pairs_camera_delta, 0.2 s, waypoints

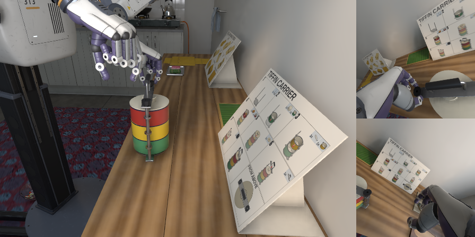R -116 -88 462, -1 88 47, 99 6 -10, 25, tips 15 19 124, 15 75 125, 6 44 74, -10 40 66, -21 39 60. L -93 -128 790, -1 88 47, -90 19 -39, 12, tips 15 -27 124, 15 -63 126, 7 -45 70, -10 -42 61, -21 -41 56. Base. Camera 473, 1 -88 -47

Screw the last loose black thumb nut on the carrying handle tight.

R: position x=+0 y=+0 z=+0 grip=-1 thumb thumb_x=+0 thumb_y=+0 thumb_z=+0 index index_x=+1 index_y=+0 index_z=+0 middle middle_x=+0 middle_y=+0 middle_z=+0 ring ring_x=+0 ring_y=+0 ring_z=+0 little little_x=+1 little_y=+0 little_z=+0 | L: position x=+0 y=+0 z=+0 grip=-12 thumb thumb_x=-2 thumb_y=-11 thumb_z=-2 index index_x=+2 index_y=+11 index_z=-3 middle middle_x=+0 middle_y=+0 middle_z=-1 ring ring_x=+0 ring_y=+0 ring_z=+0 little little_x=+0 little_y=+0 little_z=+0
